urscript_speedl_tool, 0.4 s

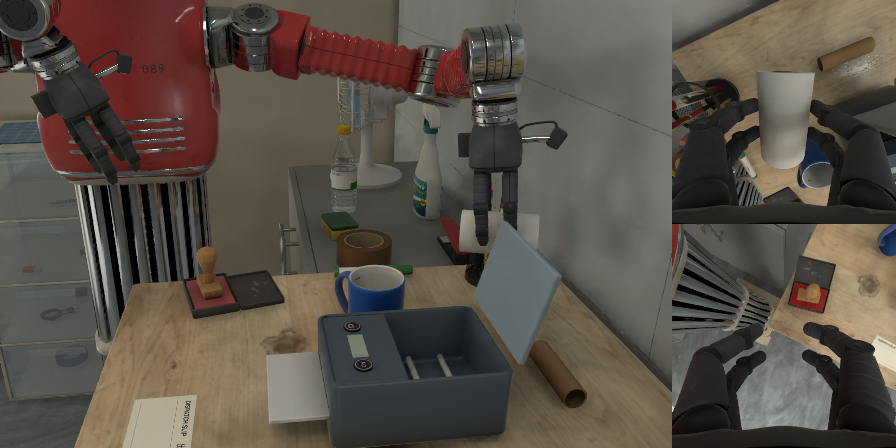R -324 268 888, 28 94 21, 58 1 -82, 44, tips 18 -30 147, 18 30 147, -18 30 146, -18 -31 146. L 227 339 817, 11 99 -5, -26 -2 -96, 51, tips 18 34 146, 18 -34 146, -18 -34 146, -18 34 146. Camera 494, 0 38 93, 100 0 0

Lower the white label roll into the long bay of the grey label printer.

speedl(in_tool([0.000, 0.000, 0.000, 0.00, 0.00, 0.00]), a=5) # right
rq_move(165) # right
set_thumb([0.000, 0.000, 0.000]) # right
set_index([0.000, 0.000, 0.000]) # right
set_middle([0.000, 0.000, 0.000]) # right
set_ring([0.000, 0.000, 0.000]) # right
speedl(in_tool([-0.102, 0.097, -0.111, -0.10, 0.05, 0.73]), a=5) # left
rq_move(181) # left
set_thumb([0.000, 0.000, 0.000]) # left
set_index([0.000, 0.000, 0.000]) # left
set_middle([0.000, 0.000, 0.000]) # left
set_ring([0.000, 0.000, 0.000]) # left
